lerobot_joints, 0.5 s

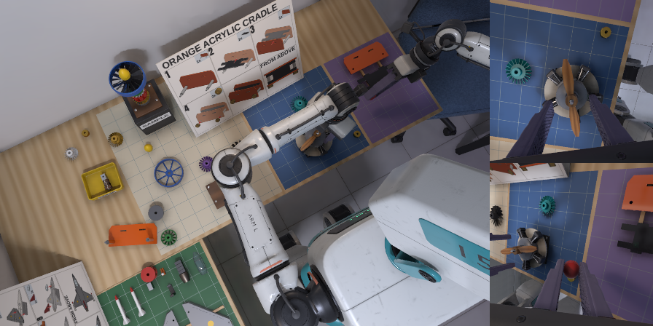R joints 88 74 -96 104 -65 69 -157, 418 -273 126, -1 50 -87, 1 -87 -50, 25. L joints 84 0 -89 87 84 -91 16, 392 -78 107, 0 0 -100, -95 -32 0, 60. Torso joints 372. Base. Camera 228 259 1124, 17 -9 -98, -45 -89 0
{"right_j1.pos": 87.8, "right_j2.pos": 74.2, "right_j3.pos": -95.7, "right_j4.pos": 104.3, "right_j5.pos": -65.0, "right_j6.pos": 69.2, "right_j7.pos": -157.5, "right_grip.pos": 19, "left_j1.pos": 83.9, "left_j2.pos": 0.0, "left_j3.pos": -89.0, "left_j4.pos": 87.5, "left_j5.pos": 83.9, "left_j6.pos": -90.6, "left_j7.pos": 15.9, "left_grip.pos": 47, "t1.pos": 371.9, "forward.pos": 0.0, "left.pos": 0.0, "turn_left.pos": 0.0}

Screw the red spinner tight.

{"right_j1.pos": 87.9, "right_j2.pos": 74.3, "right_j3.pos": -95.6, "right_j4.pos": 104.6, "right_j5.pos": -65.2, "right_j6.pos": 69.2, "right_j7.pos": -157.6, "right_grip.pos": 0, "left_j1.pos": 86.0, "left_j2.pos": 10.8, "left_j3.pos": -83.5, "left_j4.pos": 99.5, "left_j5.pos": 86.0, "left_j6.pos": -90.8, "left_j7.pos": 14.6, "left_grip.pos": 47, "t1.pos": 371.9, "forward.pos": -0.2, "left.pos": 0.0, "turn_left.pos": 0.0}
